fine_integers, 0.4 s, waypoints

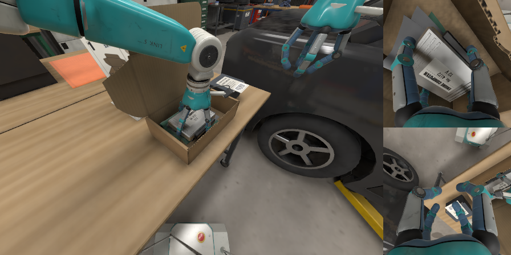R 474 -264 1016, 0 0 -100, 53 85 0, 33, tips 0 -23 123, 32 0 124, 0 23 123, -31 0 123. L 466 -13 843, 3 4 -100, -66 -75 -5, 108, tips 0 55 130, 76 0 122, 0 -66 125, -77 0 121. Base. Head 0 48. Camera 155 0 1148, 67 0 -74, 0 -100 0
47388,-26364,101624,-8628,-30181,-35,3257,0,-2266,12283,3173,0,12352,0,2331,12307,-3138,0,12334,46559,-1261,84276,-28945,10951,-286,10772,0,5539,12979,7563,0,12150,0,-6573,12478,-7704,0,12082,0,0,0,-15,8376

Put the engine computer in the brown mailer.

47348,-26374,101632,-8631,-30184,-36,3267,0,-2282,12289,3173,0,12346,0,2343,12314,-3197,0,12386,46656,-1205,84142,-28959,10914,-294,9285,0,3526,13111,6446,0,12560,0,-4666,12790,-6448,0,12520,-9,-1,4,-15,8369
